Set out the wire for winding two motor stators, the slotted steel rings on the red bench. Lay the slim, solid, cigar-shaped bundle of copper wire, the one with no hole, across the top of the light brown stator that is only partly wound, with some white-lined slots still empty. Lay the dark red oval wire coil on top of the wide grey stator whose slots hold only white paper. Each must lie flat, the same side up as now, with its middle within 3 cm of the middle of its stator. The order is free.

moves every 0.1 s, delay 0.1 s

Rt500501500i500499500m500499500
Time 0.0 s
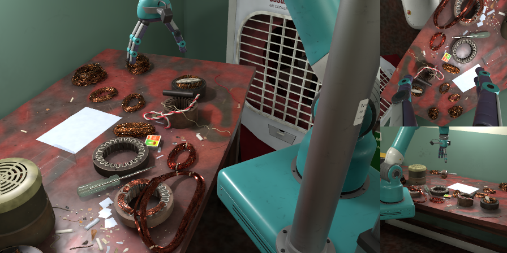C533 R478571441500600500410500457106t500437622i510562623m490562623e533510406

R502506499500502500500t500509500i500491500m500491500
R504514498500506500500t500512500i500488500m500488500
R506525497500510500500t500511499i500489499m500489499
R508536495500514501500t500508499i500492499m500492499
R510543494500517501500t500505500i500496500m500496500
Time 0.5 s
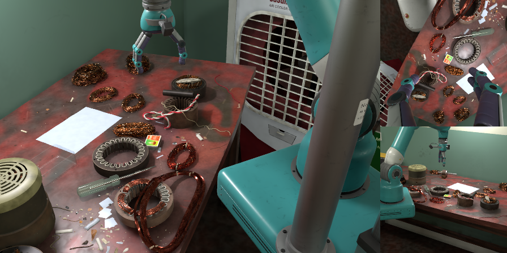C533 R480579440500600500405500467086t500449622i510549623m490549623e533510405

R511545494500519501500t500498501i500497501m500497501
R512547494500519500500t500508502i500490501m500490501
R512547493500519500500t500502500i500499500m500499500
R511546493500519501500t500504500i500497500m500497500
R511546493500519501500t500498498i500504499m500504499
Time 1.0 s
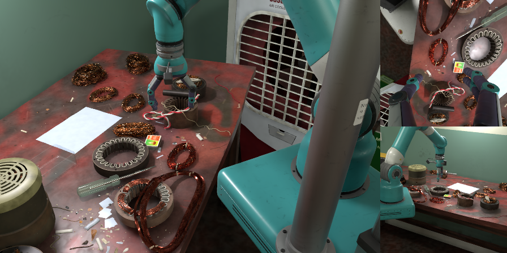C533 R486605437499600500400499502073t500455623i510543624m490543624e532511407

R511545494500518501500t500499499
R509542495500517501500
R506534497500512501500
R503526499501507500500
R501518499
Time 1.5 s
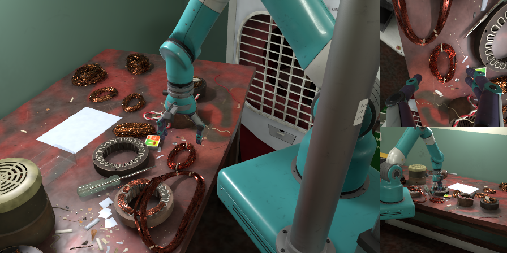C533 R490626434498600500405498530077t500454622i510546623m490546623e525517412

R500511500
R500505500
hold
hold
R500501500
R500508502
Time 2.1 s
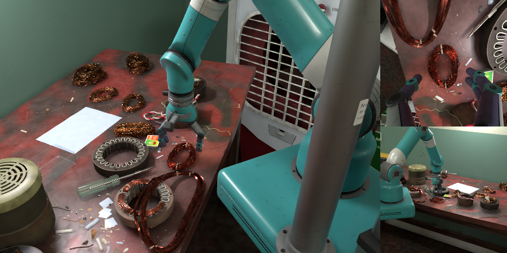C533 R490630434499600501405498531077t500454622i510546623m490546623e522520413

R500515503
R500519503
R500518501
R500514500
R500510500
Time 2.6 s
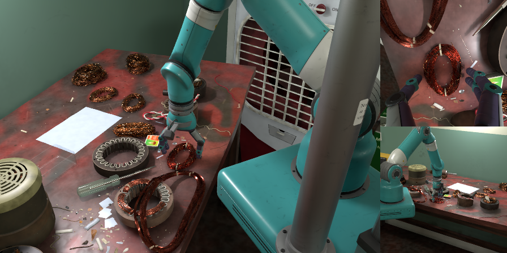C533 R490638435499600501405499531077t500454622i510546623m490546623e518524416

hold
R501504500t500506500i500495500m500495500
R501504500500500501500t500507500i500488500m500488500
Rt500509500
Rt500504501i500498501m500498501
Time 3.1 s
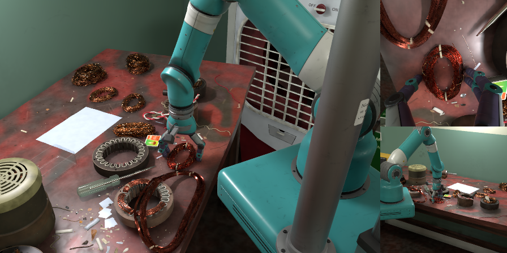C533 R490639435499600501405499531074t500454622i510543623m490543623e517526417

Rt500510501i500497501m500497501
Rt500514500i500494500m500495500
R499504501t500514500m500494500
Rt500514500i500492500m500492500
Rt500514500i500492500m500492500
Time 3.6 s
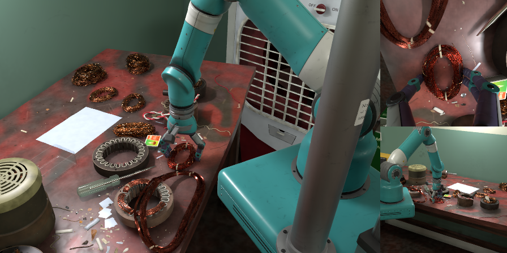C533 R490639435499600501405499531065t500458622i510538623m490538623e518525417

Ri500492500m500492500
hold
R500502500
R500495500
R499484500500502501500t500514499i500491500m500492500
R498469500500508501500
R493460500500514500500
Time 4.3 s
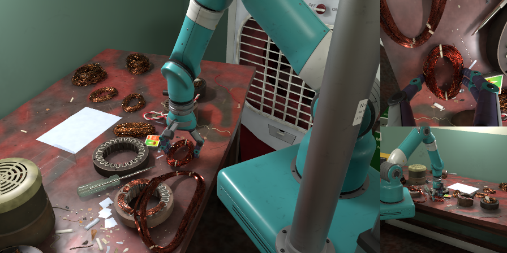C533 R490635435498600501406498534063t500460622i510538623m490538623e519523416

R479466501500518500500i500489499m500490499
R465477501500519500500
R456488501500519500500
R452496501500519500500
R451500501500518500500
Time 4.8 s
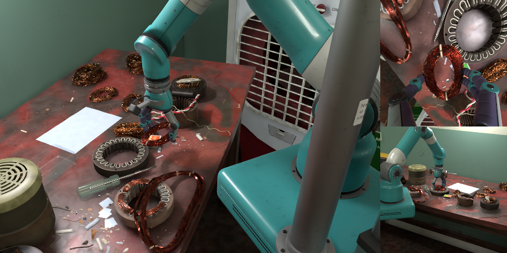C533 R474622436499600502422498563063t500460622i510538623m490537623e519521411

R452501501500518501500
R455502501500517501500
R460504502500515501500
R471508501500510501500
R484512501500506501500
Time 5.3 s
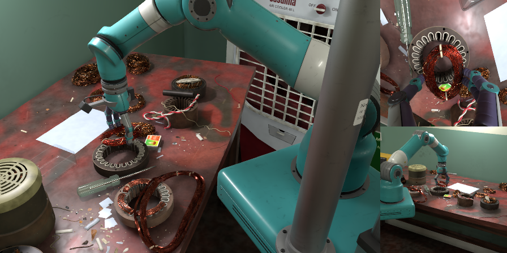C533 R451623437500600501445499583063t500460622i510538623m490537623e506536412

R493511501
R498507501
R500503500
hold
R500500500
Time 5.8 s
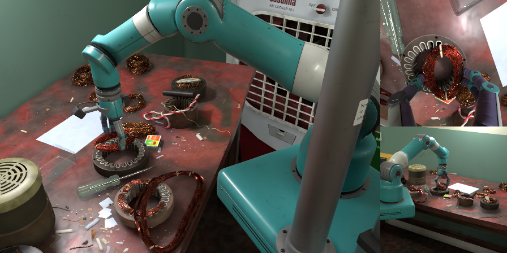C533 R448627437499600502447498585063t500460622i510538623m490537623e503542412

hold
R500500500
R501504500
R501509499
R501510499
R501508500t500510500i500492500m500493500
R500505500t500503500i500497500m500498500
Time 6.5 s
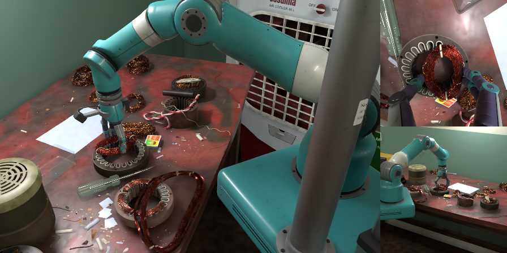C533 R448630436499600502447498585063t500460622i510538623m490537623e502543412

R500502500t500499500i500501500m500501500
Rt500498500i500502500m500502500
Rt500497500i500503500m500503500
Rt500496500i500504500m500504500
Rt500493500i500508500m500511500
Rm500512500
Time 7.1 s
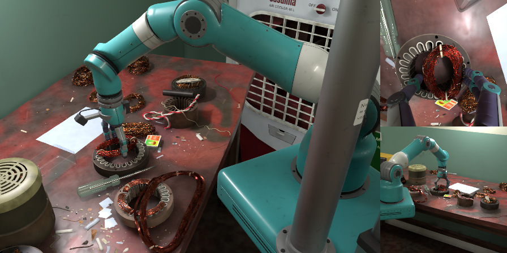C533 R448632437499600502447498585070t500456622i510542623m490541623e502544412

Ri500505500m500506500
hold
R500497500m500499500
R500490500m500499500
R501481503500503500500
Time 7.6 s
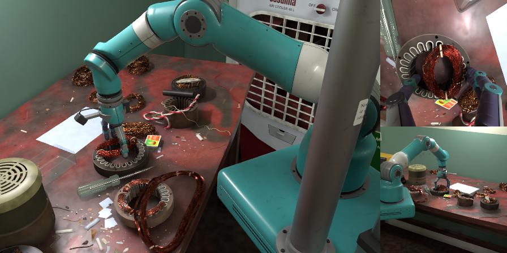C533 R448631436499600502447498585084t500451622i510548623m490550623e502544412

R502475511500510500500
R504475520499515500500t500505500i500496500m500496500
R506485530499518500500
R507495536499518499500i500496500m500496500
R508499539500518499500t500502500i500495500m500496500
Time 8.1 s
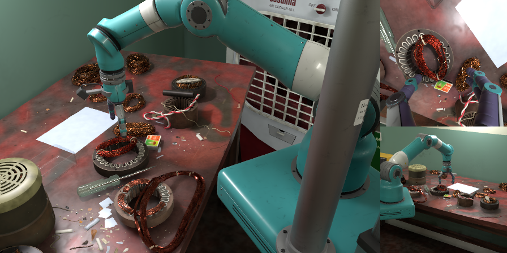C533 R450621446499600501468499595077t500455622i510545623m490546623e505541416

R508501538500518500500m500496500
R507506536500518500500t500502500i500496500m500496500
R506512530500515500500t500503500i500498500m500497500
R503516518500510500500t500499500m500499500
R501516507500505500500t500504500i500496500m500496500
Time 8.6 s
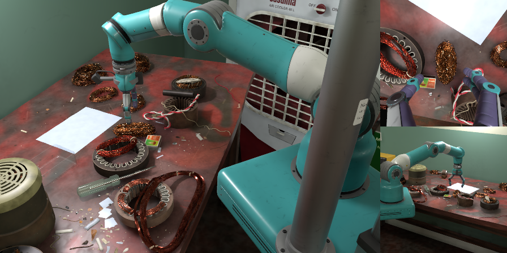C533 R454624464500600500498500600069t500457622i510541623m490541623e506552426

R500513502t500500499i500499500m500500499
R500508501t500504500i500497500m500497500
R500503500t500501500i500501500m500501500
hold
Rt500499500i500502500m500501500
hold
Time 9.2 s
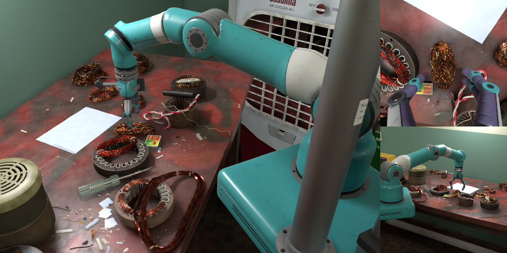C533 R454629465500600500501500600065t500459622i510539623m490540623e506557428

R500502500
R501510500
R501516500
R501518500
R501518500
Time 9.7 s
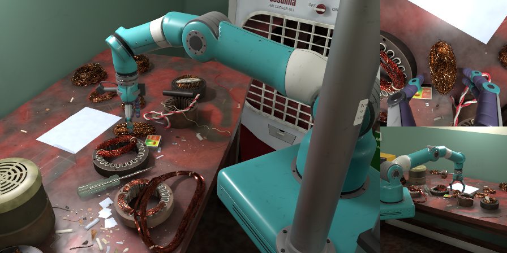C533 R454633465500600500501500600067t500459622i510540623m490540623e506558428

R501514500
R500509500
hold
hold
R500500500t500502500i500499500m500498500
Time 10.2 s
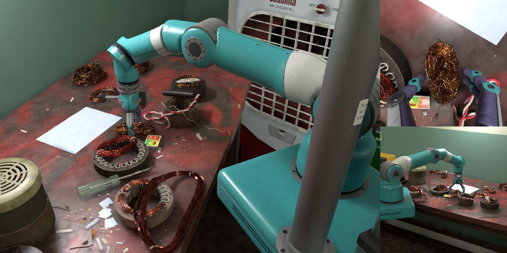C533 R455639465500600500501500600067t500459622i510540623m490540623e505562429

Rt500510500i500490500m500490500
Rt500512500i500488500m500488500
Ri500488500m500488500
Rt500504500i500495500m500495500
Rt500501500i500499500m500499500
Rt500508498i500495499m500495499
